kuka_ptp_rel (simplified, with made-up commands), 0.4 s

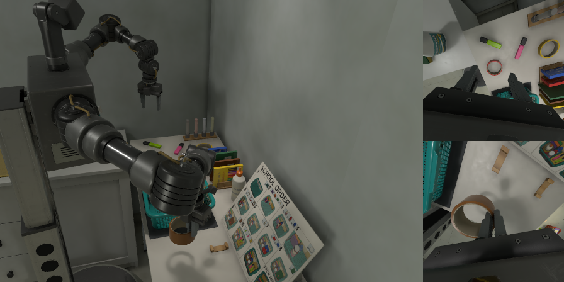R joints 92 69 -113 129 -73 -13 -64, 351 -416 999, 0 0 -100, 53 -85 0, 6. L joints 113 51 -118 122 -74 6 29, 440 349 1103, 0 0 -100, 78 -63 0, 69. Torso joints 879. Base. Camera 37 -1157 1820, 38 77 -51, 91 -42 4

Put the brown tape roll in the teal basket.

R: PTP_REL {A1 4.17, A2 -18.23, A3 -3.13, A4 6.75, A5 1.05, A6 0.16, A7 27.32}
R: GRIP(0.2)
L: PTP_REL {A1 0.06, A2 0.08, A3 0.48, A4 0.02, A5 -0.45, A6 0.29, A7 0.01}
SET_torso({t1 -2.4})
